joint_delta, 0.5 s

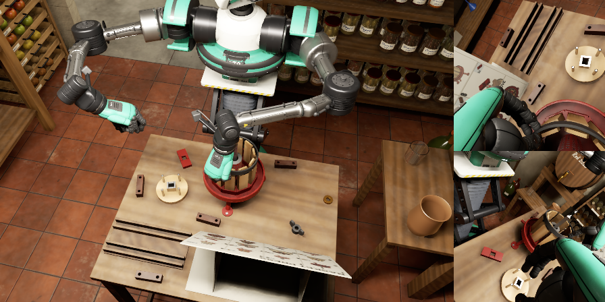R joints 91 65 -74 91 126 -98 -77, 426 -267 268, -1 0 -100, -34 94 0, 30, tips 15 24 124, 24 69 125, 6 69 125, -10 41 66, -22 39 59. L joints 101 27 -92 89 92 -83 37, 475 36 209, -43 19 -88, -80 37 47, 2, tips 15 -37 124, 24 -53 125, 7 -54 125, -11 -43 56, -22 -42 51. Torso joints 305. Base. Camera 1075 179 1146, -58 -12 -81, -21 98 0

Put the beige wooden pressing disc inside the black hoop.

R434364441416456559541520t500490501i500510501m500510500r500500500l500500499 L535500515493529467494507t500502500i500496500m500496500r501503504l500501502 T503 B500500500
